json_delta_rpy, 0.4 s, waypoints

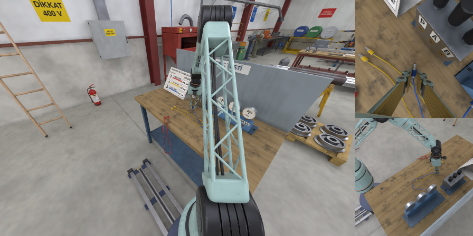R 707 -609 70, 8 -9 -99, -72 -70 0, 15. Base. Camera 45 154 716, 60 -50 -62, -65 -76 0

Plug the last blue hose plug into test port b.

{"arm": {"position": {"x": -2.6, "y": -10.6, "z": 1.9}, "rotation": {"roll": -0.3, "pitch": -0.3, "yaw": -16.8}, "grip": 0.00}}
